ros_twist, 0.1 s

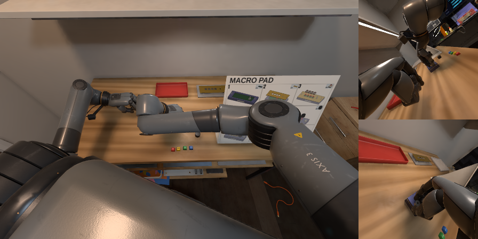R 447 191 41, -1 0 -100, 83 -56 0, 15, tips 17 31 123, 25 63 125, 6 63 124, -13 40 67. L 420 359 66, 25 -47 -85, -40 75 -53, 0, tips 23 -44 81, 23 -47 124, 6 -44 75, -13 -41 67. Head 22 56. Camera 116 26 596, 52 21 -83, 37 -93 0

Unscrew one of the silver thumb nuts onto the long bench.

right_twist: {linear: {x: 0.000, y: 0.000, z: 0.000}, angular: {x: 0.00, y: 0.00, z: 0.00}}
right_gripper: {position: 0.013}
right_thumb: {thumb_x: -0.001, thumb_y: 0.004, thumb_z: 0.010}
right_index: {index_x: 0.002, index_y: -0.042, index_z: -0.001}
right_middle: {middle_x: 0.000, middle_y: -0.013, middle_z: 0.010}
right_ring: {ring_x: 0.000, ring_y: 0.000, ring_z: 0.000}
left_twist: {linear: {x: 0.000, y: 0.000, z: 0.000}, angular: {x: 0.00, y: 0.00, z: 0.00}}
left_gripper: {position: 0.000}
left_thumb: {thumb_x: 0.000, thumb_y: 0.000, thumb_z: 0.000}
left_index: {index_x: 0.000, index_y: 0.000, index_z: 0.000}
left_middle: {middle_x: 0.000, middle_y: 0.000, middle_z: 0.000}
left_ring: {ring_x: 0.000, ring_y: 0.000, ring_z: 0.000}
head: {pan: 0.00, tilt: 0.00}
